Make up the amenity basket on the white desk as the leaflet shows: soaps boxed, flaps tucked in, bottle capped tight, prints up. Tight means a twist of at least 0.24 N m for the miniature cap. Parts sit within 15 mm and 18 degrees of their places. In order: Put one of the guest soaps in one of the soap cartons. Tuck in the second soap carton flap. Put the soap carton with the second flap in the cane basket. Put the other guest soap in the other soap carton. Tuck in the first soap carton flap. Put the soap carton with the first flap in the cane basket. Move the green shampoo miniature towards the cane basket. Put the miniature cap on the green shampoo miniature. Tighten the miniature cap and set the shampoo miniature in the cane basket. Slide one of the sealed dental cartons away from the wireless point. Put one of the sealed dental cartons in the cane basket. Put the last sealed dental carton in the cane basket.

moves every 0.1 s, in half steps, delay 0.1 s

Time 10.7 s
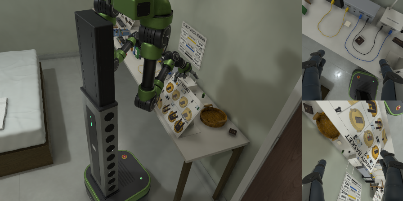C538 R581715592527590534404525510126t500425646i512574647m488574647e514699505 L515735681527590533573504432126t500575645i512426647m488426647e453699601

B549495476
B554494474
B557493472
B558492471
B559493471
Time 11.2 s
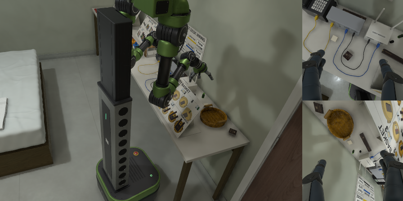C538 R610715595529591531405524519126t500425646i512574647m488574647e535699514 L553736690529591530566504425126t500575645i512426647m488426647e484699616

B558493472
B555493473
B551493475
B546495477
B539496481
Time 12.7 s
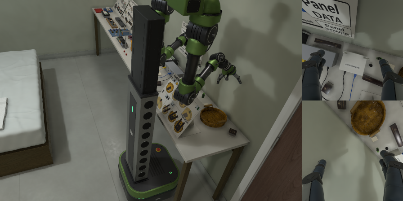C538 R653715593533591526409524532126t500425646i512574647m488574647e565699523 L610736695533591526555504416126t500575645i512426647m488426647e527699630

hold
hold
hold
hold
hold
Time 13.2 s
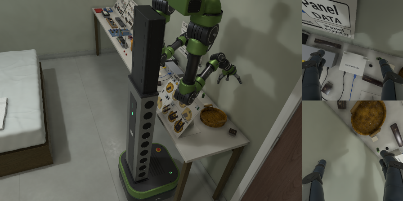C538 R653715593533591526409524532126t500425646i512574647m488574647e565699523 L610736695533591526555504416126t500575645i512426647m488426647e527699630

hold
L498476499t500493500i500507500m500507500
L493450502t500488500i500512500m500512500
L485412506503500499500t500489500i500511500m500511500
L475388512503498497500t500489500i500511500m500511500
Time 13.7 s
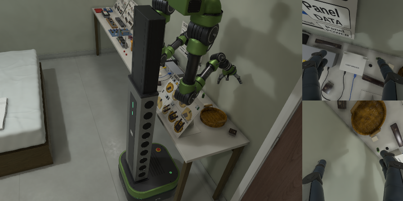C538 R654715593533591526409524532126t500425646i512574647m488574647e565699523 L610731695533591526555504416113t500566646i512436647m488436647e528699631

L460378524504494495500t500489500i500511500m500511500
L443386537500484494500t500489500i500511500m500511500
L424406554491468495500t500489500i500511500m500511500
L408432566480452497500t500489500i500511500m500511500
L394466574470438500500t500489500i500511500m500511500
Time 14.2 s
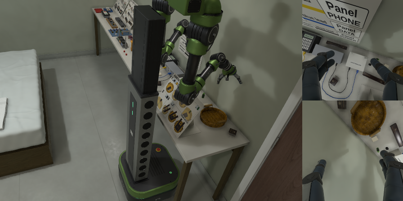C538 R654715593533591526409524532126t500425646i512574647m488574647e565699523 L602710701534589529561502421084t500551646i512450647m488450647e530699635

L390496574465430503500t500494500i500505500m500505500
L391526572464426507500t500491499i500507499m500507499
L396546570463424508500t500497500i500503500m500503500
L402566564467426510500t500490498i500508499m500508499
L408580559469430510500t500478495i500518497m500518497
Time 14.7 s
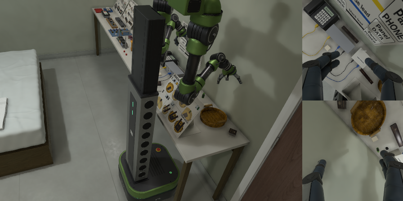C538 R653715593533591526409524532126t500425646i512574647m488574647e565699523 L577711718519597518593488466059t500538646i512462647m488462647e530699640

L413594555473436512500t500501500i500501500m500501500
L419602552477442511500i500495501m500495501
L424610550481448512500
L429614547485452512500
L436618546490458511500
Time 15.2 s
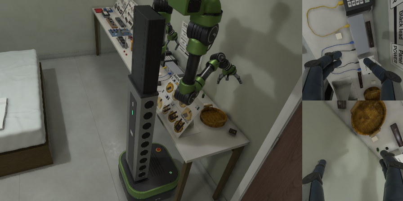C538 R654715593533591526409524532126t500425646i512574647m488574647e565699523 L561729728508600505599492507054t500536645i512465646m488465646e529699642

L441622541494466511500
L448628535497474508500
L450632527498480506500
L454634524501488504500
L461634522
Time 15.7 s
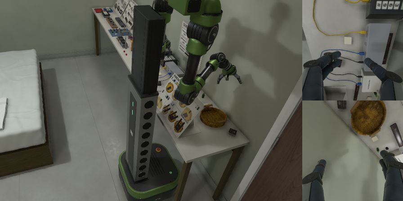C538 R654715593533591526409524532126t500425646i512574647m488574647e565699523 L549754737501600499595499531056t500537645i512464647m488464647e528698645

L471632517501498503500
L481622512
L488598504
L491568501
L494536498
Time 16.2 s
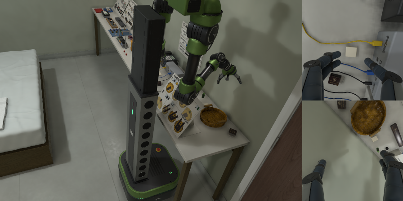C538 R654715593533591526409524532126t500425646i512574647m488574647e565699523 L543781741500600499594500534056t500537645i512464647m488464647e527696654

hold
hold
hold
hold
L501500498
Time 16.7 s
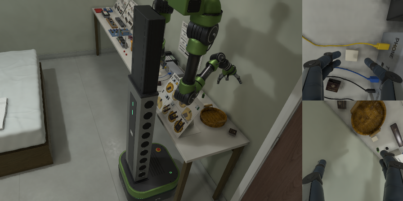C538 R653715593533591526409524532126t500425646i512574647m488574647e565699523 L542785741500600500594500534056t500537645i512464647m488464647e527696656

hold
hold
L498516493
L497534490502498501500
L497550490
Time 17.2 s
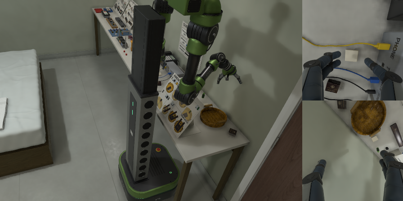C538 R654715593533591526409524532126t500425646i512574647m488574647e565699523 L542787741500600500594500534056t500537645i512464647m488464647e527696656

L498554493
L499546496
L499534496
L498518499
hold
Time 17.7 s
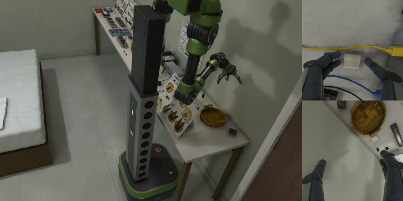C538 R654715593533591526409524532126t500425646i512574647m488574647e565699523 L542797740499600500594501535056t500537645i512464647m488464647e527694661

L499500497
Lt500496500i500504500m500504500
Lt500495500i500505500m500505500
Lt500495500i500505500
Lt500495500i500505500m500505500
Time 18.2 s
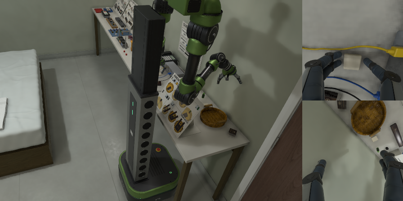C538 R653715593533591526409524532126t500425646i512574647m488574647e565699523 L542797740499600500594500535050t500534645i512467647m488467647e527694661

Lt500495500i500505500m500505500
Lt500495500i500505500m500505500
Lt500495500i500505500m500505500
Lt500498500i500502500m500501500
Lt500493498i500505499m500505499
Lt500488497i500508498m500508498
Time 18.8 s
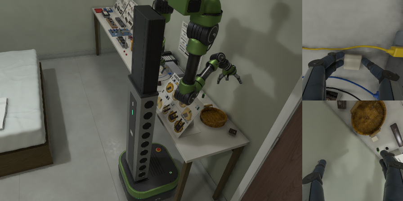C538 R654715593533591526409524532126t500425646i512574647m488574647e565699523 L542797740500600500594500535041t500530646i512472647m488471647e527694661

Lt500487496i500510497m500510497
L503490492t500487496i500511497m500511497
L508472484501502498500
L517456468501516498500
L526450448501540498500
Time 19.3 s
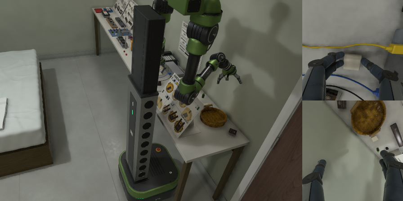C538 R654715593533591526409524532126t500425646i512574647m488574647e565699523 L543795739500600500594500534039t500528645i512472647m488472646e527695659

L532456437500562500500
L532464437500576500500
L532472443500580500500
L528478448498582499500
L528482448498582499500
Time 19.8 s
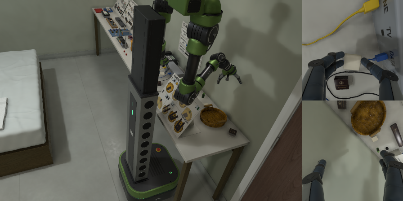C538 R654715593533591526409524532126t500425646i512574647m488574647e565699523 L550787726500600501599500483039t500528645i512472647m488472646e529698649

L524484449500582500500
L524484449502582501500
L526484450502582501500
L528486450504582501500
L528488448506582500500
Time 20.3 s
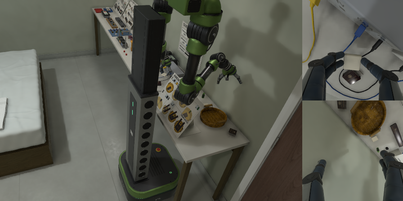C538 R653715593533591526409524532126t500425646i512574647m488574647e565699523 L556784716500600503572502430039t500528645i512472647m488472646e530698647

L530492445506582500500
L530494443506582500500
L531498441504576501500
L533506435499568502500
L530514443494550504500
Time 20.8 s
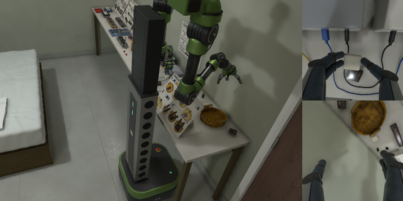C538 R654715593533591526409524532126t500425646i512574647m488574647e565699523 L563783704502600506523505403039t500528645i512472647m488472646e531699641

L522520461490528505500
L512518479488512504500
hold
L501504496
hold
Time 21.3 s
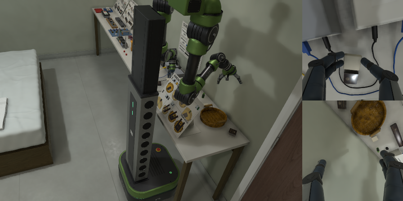C538 R654715593533591526409524532126t500425646i512574647m488574647e565699523 L566786699500600500510500400039t500528645i512472647m488472646e533698643

hold
hold
L487506495
L475516493501498496500
L457524489
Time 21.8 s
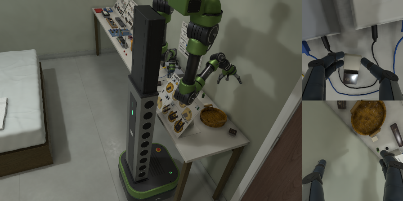C538 R654715593533591526409524532126t500425646i512574647m488574647e565699523 L565787699500600500510500400039t500528645i512472647m488472646e533698643

L449526489500498494500
L451528489500498494500
L462530493
L476528496
L488522498
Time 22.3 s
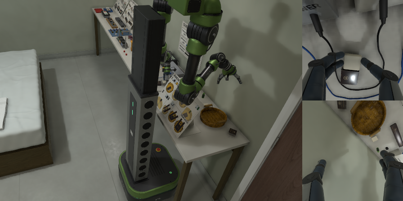C538 R653715593533591526409524532126t500425646i512574647m488574647e565699523 L556794697504600500511499401039t500528645i512472647m488472646e531699641

L494516498
L494510498
L490506499
L486500497
L482498496
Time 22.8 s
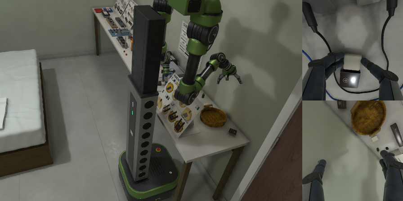C538 R654715593533591526409524532126t500425646i512574647m488574647e565699523 L554796697504600500511500401039t500528645i512472647m488472646e531699642

L480498495
hold
Lt500491498i500509498m500508498
Lt500497499i500503499m500503499
Lt500501500i500499500m500499500
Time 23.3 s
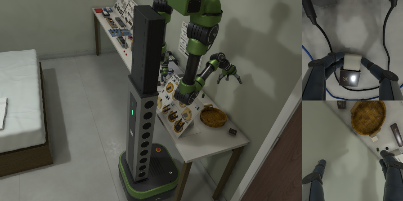C538 R654715593533591526409524532126t500425646i512574647m488574647e565699523 L552796697504600500511500401040t500529645i512472647m488472646e530699641

Lt500502500i500498500m500498500
Lt500503500i500497500m500497500
Lt500504500i500496500m500496500
Lt500506500i500493500m500494500
hold
